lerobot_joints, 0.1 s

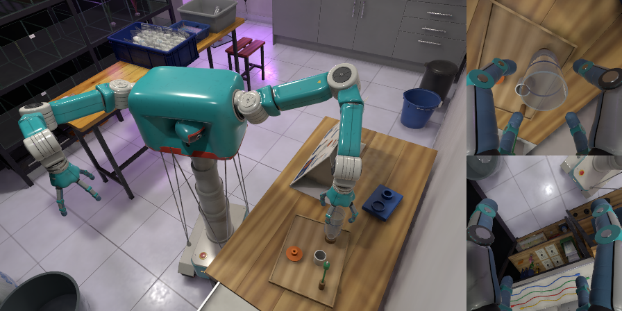R joints 95 50 -65 85 -78 104 147, 494 -189 355, 0 0 -100, 0 100 0, 126, tips 0 -73 123, 72 0 123, 0 72 123, -72 0 123. L joints 67 119 -91 108 -74 65 150, 273 605 189, 0 0 -100, -88 47 0, 87, tips 0 51 123, 50 0 124, 0 -50 124, -50 0 124. Torso joints 511. Base. Camera 930 525 1083, -66 -26 -70, -27 96 -10
{"right_j1.pos": 94.9, "right_j2.pos": 50.2, "right_j3.pos": -65.0, "right_j4.pos": 84.7, "right_j5.pos": -78.0, "right_j6.pos": 103.5, "right_j7.pos": 146.8, "right_grip.pos": 100, "right_thumb_x.pos": 0.0, "right_thumb_y.pos": -72.6, "right_thumb_z.pos": 123.2, "right_index_x.pos": 72.4, "right_index_y.pos": 0.0, "right_index_z.pos": 123.3, "right_middle_x.pos": 0.0, "right_middle_y.pos": 72.4, "right_middle_z.pos": 123.3, "right_ring_x.pos": -72.4, "right_ring_y.pos": 0.0, "right_ring_z.pos": 123.3, "left_j1.pos": 67.3, "left_j2.pos": 119.1, "left_j3.pos": -90.9, "left_j4.pos": 107.8, "left_j5.pos": -73.7, "left_j6.pos": 65.1, "left_j7.pos": 150.3, "left_grip.pos": 69, "left_thumb_x.pos": 0.0, "left_thumb_y.pos": 50.9, "left_thumb_z.pos": 123.0, "left_index_x.pos": 49.5, "left_index_y.pos": 0.0, "left_index_z.pos": 123.6, "left_middle_x.pos": 0.0, "left_middle_y.pos": -49.5, "left_middle_z.pos": 123.6, "left_ring_x.pos": -49.5, "left_ring_y.pos": 0.0, "left_ring_z.pos": 123.6, "t1.pos": 511.4, "forward.pos": 0.0, "left.pos": 0.0, "turn_left.pos": 0.0}

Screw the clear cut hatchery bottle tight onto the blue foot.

{"right_j1.pos": 94.9, "right_j2.pos": 50.2, "right_j3.pos": -65.0, "right_j4.pos": 84.7, "right_j5.pos": -78.0, "right_j6.pos": 103.5, "right_j7.pos": 146.8, "right_grip.pos": 100, "right_thumb_x.pos": 0.0, "right_thumb_y.pos": -72.5, "right_thumb_z.pos": 123.2, "right_index_x.pos": 72.3, "right_index_y.pos": 0.0, "right_index_z.pos": 123.3, "right_middle_x.pos": 0.0, "right_middle_y.pos": 72.3, "right_middle_z.pos": 123.3, "right_ring_x.pos": -72.3, "right_ring_y.pos": 0.0, "right_ring_z.pos": 123.3, "left_j1.pos": 64.9, "left_j2.pos": 117.3, "left_j3.pos": -92.9, "left_j4.pos": 107.8, "left_j5.pos": -74.8, "left_j6.pos": 60.5, "left_j7.pos": 151.0, "left_grip.pos": 65, "left_thumb_x.pos": 0.0, "left_thumb_y.pos": 49.2, "left_thumb_z.pos": 123.2, "left_index_x.pos": 45.3, "left_index_y.pos": 0.0, "left_index_z.pos": 123.6, "left_middle_x.pos": 0.0, "left_middle_y.pos": -45.3, "left_middle_z.pos": 123.6, "left_ring_x.pos": -45.3, "left_ring_y.pos": 0.0, "left_ring_z.pos": 123.6, "t1.pos": 511.4, "forward.pos": 0.0, "left.pos": 0.0, "turn_left.pos": 0.0}
